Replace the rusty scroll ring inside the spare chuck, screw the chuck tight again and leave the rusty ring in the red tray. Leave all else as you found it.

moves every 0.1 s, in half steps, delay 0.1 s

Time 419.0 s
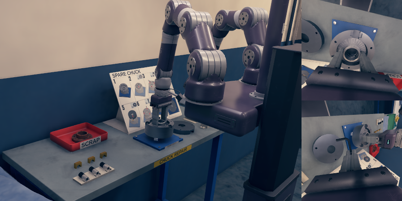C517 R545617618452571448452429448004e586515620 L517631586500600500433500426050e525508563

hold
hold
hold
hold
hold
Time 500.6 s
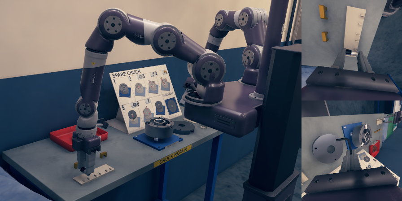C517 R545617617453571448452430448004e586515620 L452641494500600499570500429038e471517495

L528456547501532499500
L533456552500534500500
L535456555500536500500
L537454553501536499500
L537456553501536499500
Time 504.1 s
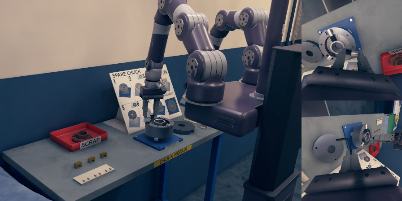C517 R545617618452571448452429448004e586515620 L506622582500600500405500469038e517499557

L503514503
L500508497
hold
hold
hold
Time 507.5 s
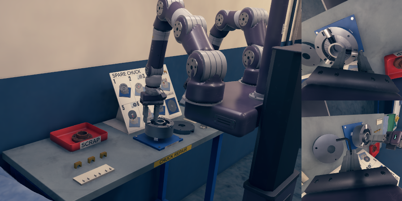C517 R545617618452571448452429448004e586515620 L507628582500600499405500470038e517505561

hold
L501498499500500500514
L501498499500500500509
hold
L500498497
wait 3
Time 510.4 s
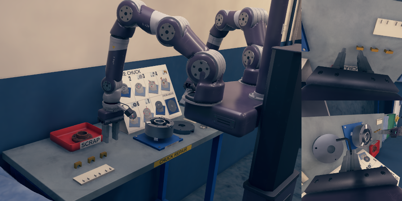C517 R545617617452571448452429448004e586515620 L466637541501600501429501429037e483511532

L478540474499494501500
L488528484
L495516491500498503500
L499508496
L501504499
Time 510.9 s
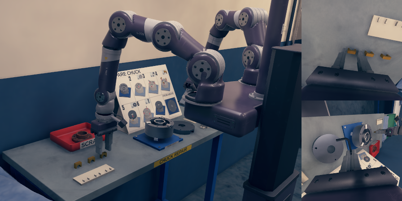C517 R545617617453571448452429448004e586515620 L461645536500600500433500426037e477520529

L501500499500500500500
hold
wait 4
L503498500
L504498502
hold
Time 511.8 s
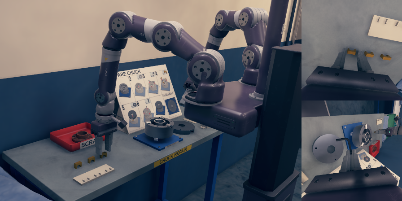C517 R545617617453571448452429448004e586515620 L461645536500600500433500426037e477520529

hold
hold
L500504500
L500510500
L501510499
L501508499
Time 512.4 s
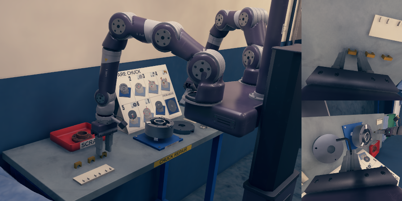C517 R545617617453571448452429448004e586515620 L461647536500600500433500426037e477522529

L501506499
L501506499
L501504499
hold
hold
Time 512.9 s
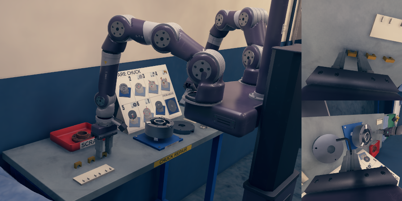C517 R545617617453571448452429448004e586515620 L461649536500600500433500426037e477523530

L501498499500500500495
hold
L501498499500500500495
hold
L501498499500500500495
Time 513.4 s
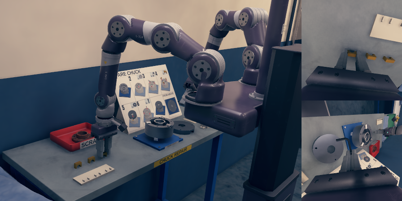C517 R545617617453571448452429448004e586515620 L461649536500600500433500426028e477523529

hold
L501498499500500500495
hold
L501498499501500501504
hold
L501498499500500500500
hold
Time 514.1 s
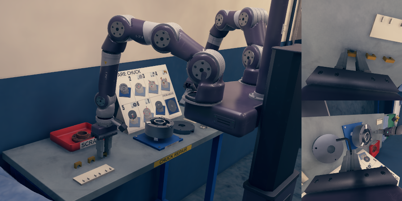C517 R545617617453571448452429448004e586515620 L461649536500600500433500426027e477523529

hold
L501494501
L501490501
L503484500
L506476500
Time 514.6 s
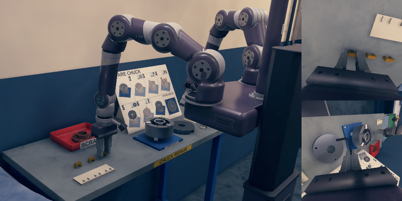C517 R545617617453571448452429448004e586515620 L461648537500600500433500426027e477523530

L513468505
L521460510
L533454518
L542448524
L546446525
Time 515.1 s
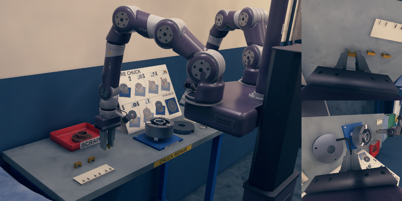C517 R545617617453571448452429448004e586515620 L465639539500600500433500426027e481514531

L547444527
L549444528
L549444528
L549452528
L551462531
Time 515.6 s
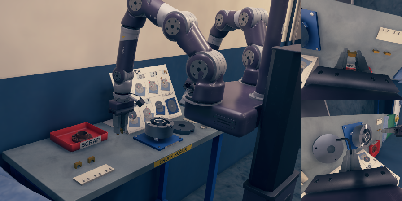C517 R545617617453571448452429448004e586515620 L477625546499600500433499426027e493500535

L559476533
L563488534
L564494536
L564496539
L565498537
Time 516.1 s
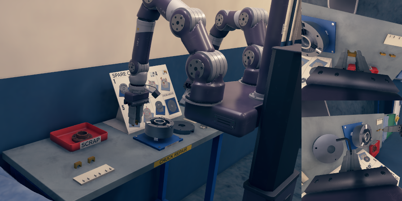C517 R545617618453571448452429448004e586515620 L492619555500600499433499426027e505495542

L567498539
L567500539
L568500540
L570500539
L570500539
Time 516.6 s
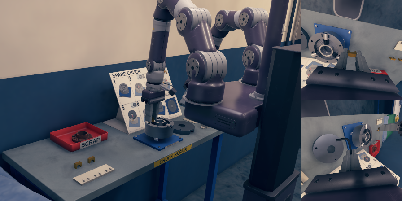C517 R545617618453571448452429448004e586515620 L509619565499600499433499426027e517494550

L565504537
L560506537
L550512533
L539518524
L524520513
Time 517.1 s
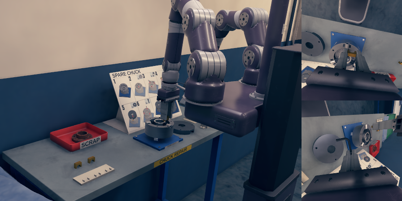C517 R545617618452571448452429448004e586515620 L524621575500600499433499426027e530496557

L511520503
L504514499
L503508497
hold
hold
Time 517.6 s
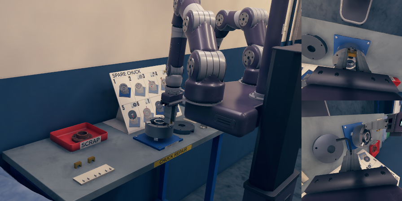C517 R545617618452571448452429448004e586515620 L528625577500600500433500426027e532500560

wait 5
L499498496
hold
L499500496
hold
hold
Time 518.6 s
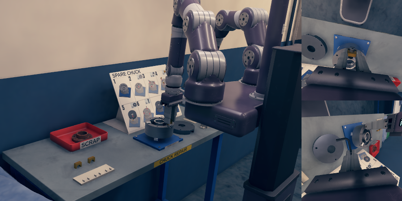C517 R545617618452571448452429448004e586515620 L528625577500600500433500426027e531500560

L499500496
hold
L499502496
L500504497
L500506497
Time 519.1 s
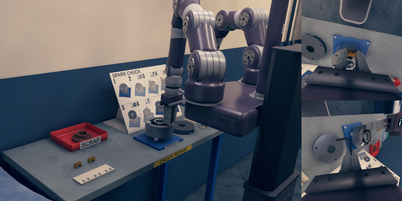C517 R545617618452571448452429448004e586515620 L527626577500600500433500426027e531501561

L500504497
hold
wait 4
L500500497
L500502497
L500504497
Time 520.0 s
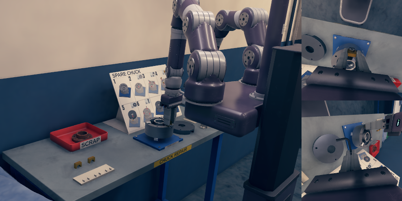C517 R545617618452571448452429448004e586515620 L527627577500600500433500426027e531501561

hold
L500506497
L502506496
hold
hold
hold
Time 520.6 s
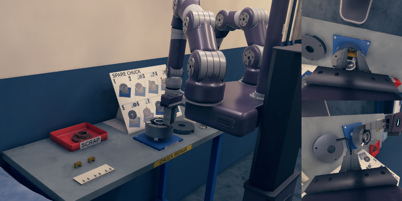C517 R545617618452571448452429448004e586515620 L527627577500600500433500426027e531501561

hold
hold
hold
hold
L503506497
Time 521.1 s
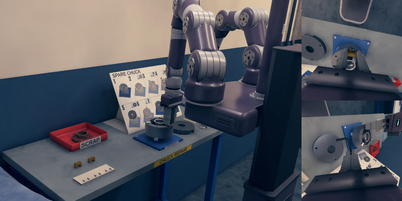C517 R545617618452571448452429448004e586515620 L527627577500600500433500426027e531501561

hold
hold
hold
L501506499
hold
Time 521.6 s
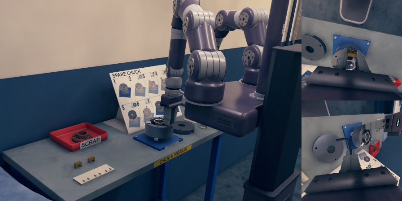C517 R545617617452571448452429448004e586515620 L527627577500600500433500426027e531501561

hold
hold
hold
L500504497
L502502496
hold
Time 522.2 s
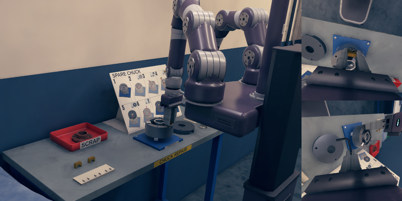C517 R545617618452571448452429448004e586515620 L527627577500600500433500426027e531502561

hold
L503500497
hold
hold
L500500497
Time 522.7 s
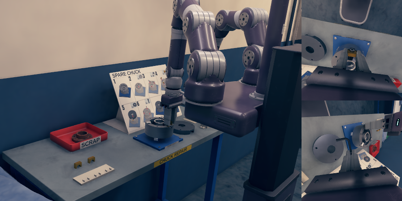C517 R545617618452571448452429448004e586515620 L528627577500600500433500426027e531502561

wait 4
L500500497
hold
L497502497
hold
L500500497
hold
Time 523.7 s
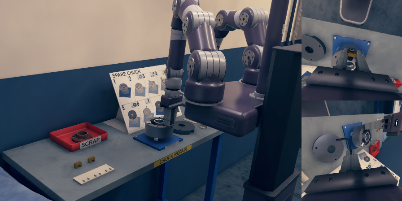C517 R545617618452571448452429448004e586515620 L528628577500600500433500426027e531502562

hold
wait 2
L500500497
L500502497
L500504497
hold
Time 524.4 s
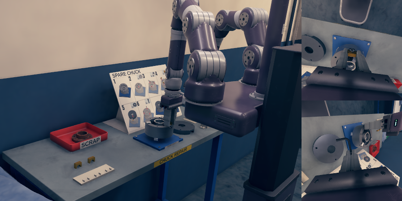C517 R545617618452571448452429448004e586515620 L528628577500600500433500426027e531502562

L500502497
hold
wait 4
L500500497500500500514
L500500497500500500510
hold
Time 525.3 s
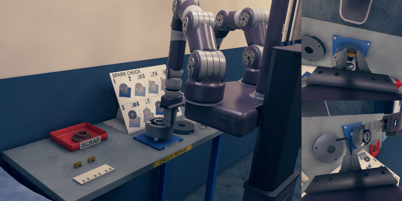C517 R545617618452571448452429448004e586515620 L528628577500600500433500426039e531503562

hold
hold
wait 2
L500492497
L497484497
L493476493
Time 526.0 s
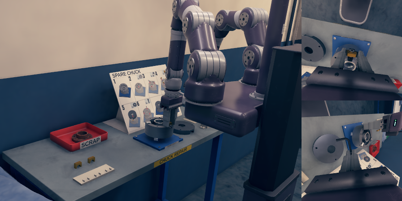C517 R545617618452571448452429448004e586515620 L528628577500600500433500426037e531502562

L485470484
L465472472
L447478459
L432486449
L424490446
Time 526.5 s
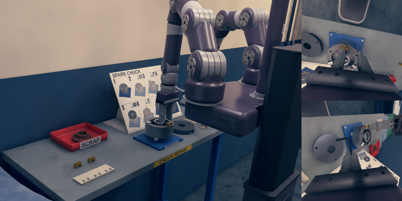C517 R545617618452571448452429448004e586515620 L521622572500600500433500426037e526497556

L419496444
L421498445
L422498444
L424498446
L422500444
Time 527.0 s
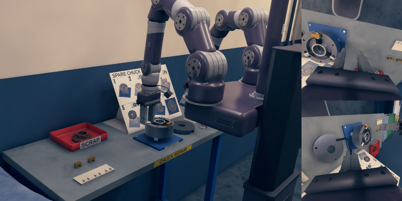C517 R545617618452571448452429448004e586515620 L501621558501600500433501426037e510495546

L422502444
L422506444
L427512446
L428524447
L428536450
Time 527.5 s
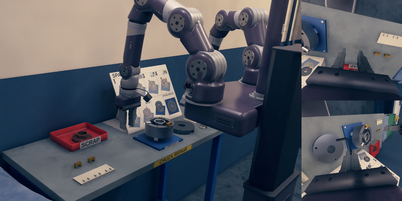C517 R545617617452571448452429448004e586515620 L481622545501600500433501426037e496497534

L431544453
L432550454
L432552454
L435552454
L440548457
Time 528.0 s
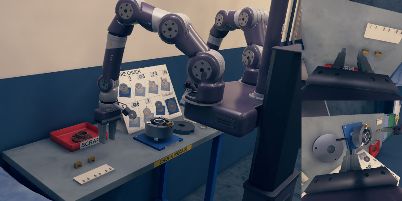C517 R545617617452571448452429448004e586515620 L463634533501600500433501426037e482509525

L449544463
L464536474
L479528484
L490516493
L497508497
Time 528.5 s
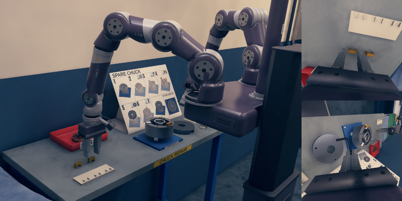C517 R545617617453571448452430448004e586515620 L451644525501600500433501426037e474521519

hold
hold
hold
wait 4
L503498500
L504498502
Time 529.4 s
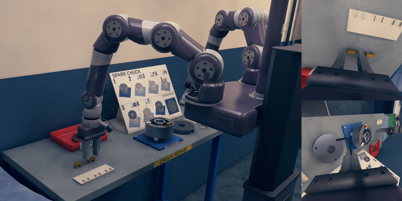C517 R545617617453571448452429448004e586515620 L451646525500600500433500426037e473522519

hold
hold
hold
L501504499
L503508500
L504510499
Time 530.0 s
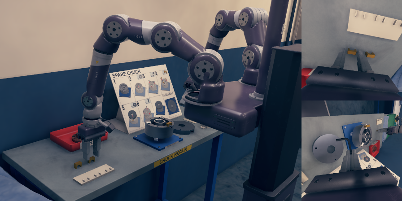C517 R545617617453571448452429448004e586515620 L451646525500600500433500426037e473523519

L503508500501500501503
L501506499
L501506499500500500496
hold
hold
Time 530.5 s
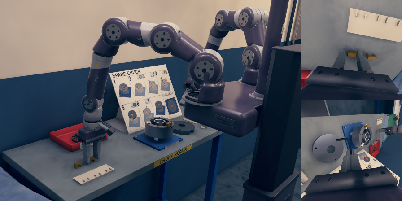C517 R545617617453571448452429448004e586515620 L451649525500600500433500426036e473525519

hold
L503498500500500500495
hold
L501498499500500500495
hold
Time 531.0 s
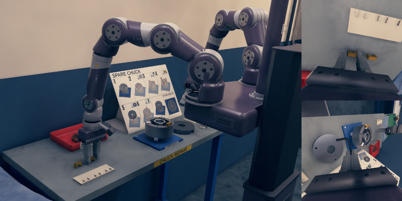C517 R545617617453571448452429448004e586515620 L451649525500600500433500426027e473525519

L501498499500500500495
hold
L501498499501500501495
hold
L503498500500500500504
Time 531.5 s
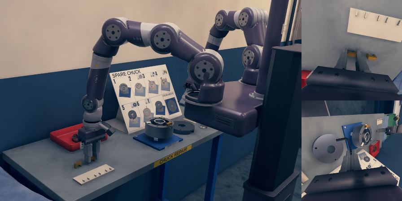C517 R545617617453571448452429448004e586515620 L451649525500600500433500426027e473525519

hold
hold
hold
L501494499
L501490499
L501484501
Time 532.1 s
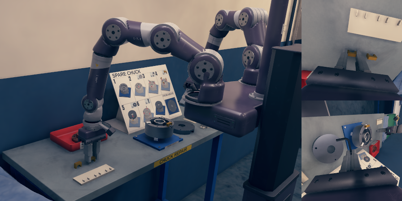C517 R545617617453571448452429448004e586515620 L451648525500600500432500426027e473525519

L504476504500498500500
L511466509500494500500
L521458516500490500500
L526450525500486500500
L532444531500482500500
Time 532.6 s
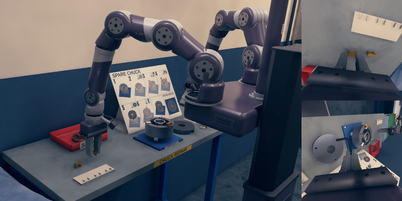C517 R545617617453571448452430448004e586515620 L453642527500600500436500424027e476518520

L537442534500480500500
L540440536501480499500
L540442539501480499500
L538444541500480497500
L540452542500478497500
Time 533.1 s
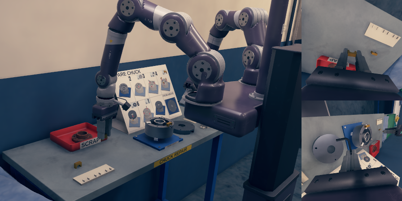C517 R545617617453571448452429448004e586515620 L462627536499600500450500414027e485504526

L541462546500474500500
L547476549500472500500
L549486552501468499500
L552494552501466499500
L552498552501466499500
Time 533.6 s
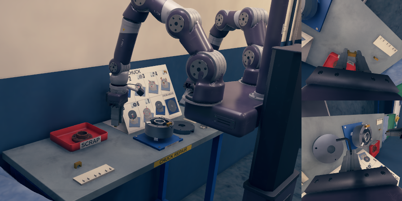C517 R545617617453571448452429448004e586515620 L473619549500600499472499404027e496497534

L554500554501466499500
L554500557501466499500
L554498557503466500500
L554496557503466500500
L552498555501466499500
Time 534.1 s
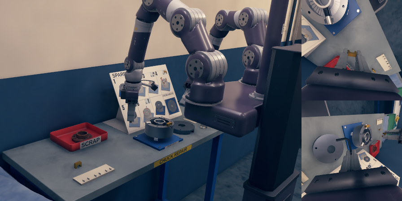C517 R545617618453571448452429448004e586515620 L487619563500600500502500400027e505497544

L552500552501470499500
L551504551501476499500
L548508551501482499500
L540514542501488499500
L530518532501492499500
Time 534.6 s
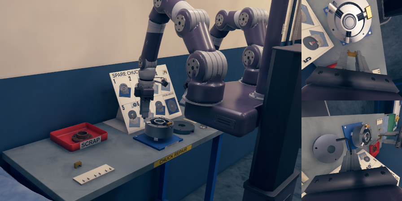C517 R545617618453571448452429448004e586515620 L500620577500600499526499404027e514498552

L519520518
L508520509501498501500
L503514503
L500508500
hold
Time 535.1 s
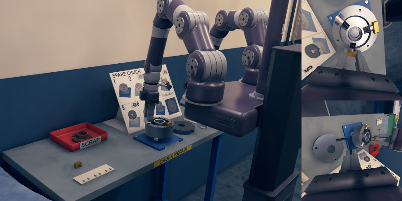C517 R545617618452571448452429448004e586515620 L505625582500600500530500405027e517503557

hold
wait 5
L499498496
hold
hold
hold
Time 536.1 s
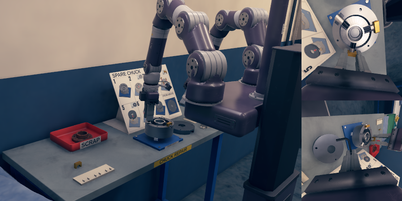C517 R545617618452571448452429448004e586515620 L504625582500600500530500405027e517503557

L500500497
L500502497
L500504497
L500504497
L500504497
L500502497
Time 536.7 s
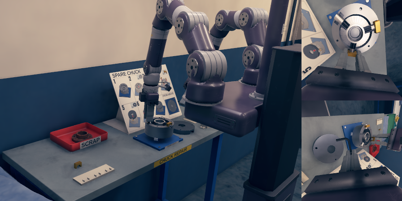C517 R545617618452571448452429448004e586515620 L504626582500600500530500405027e516504558

hold
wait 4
L500500497
L502500496
L503502497
hold
